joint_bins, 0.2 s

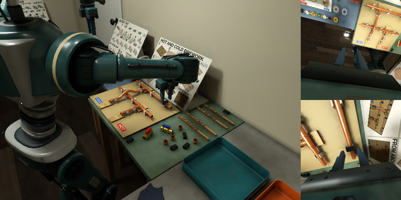R joints 79 46 -102 85 84 -70 -23, 499 -265 67, 0 0 -100, 90 -44 0, 37. L joints 130 34 -117 99 -58 84 32, 444 151 363, 0 0 -100, -40 -92 0, 30. Torso joints 470. Base. Camera -301 -658 683, 70 43 -58, 53 -85 1

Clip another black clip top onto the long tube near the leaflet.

128 135 129 135 127 127 146 86 128 128 128 128 128 128 128 70 128 128 128 128
